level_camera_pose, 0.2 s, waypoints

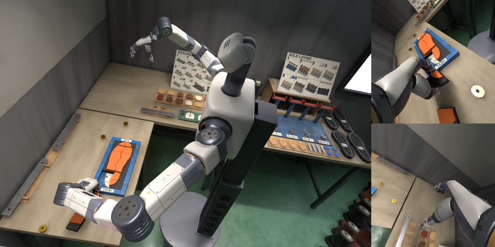R -138 634 1160, 0 100 0, -97 0 24, 96, tips 15 -12 123, 21 106 124, 4 106 125, -13 107 122, -28 104 102. L -255 985 511, 1 100 0, -22 1 -98, 37, tips 15 -20 124, 23 -71 125, 6 -73 125, -10 -42 56, -22 -42 51. Camera 1066, 11 68 73, 99 -16 0
R466658540500600500403500524096t500500500i500500500m500500500r500500500l500500500 L436746378501600500478501402037t500500500i500500500m500500500r500500500l500500500

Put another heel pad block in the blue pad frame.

L437744388503600501481501402022t501483496i499508498m500509498l501501501
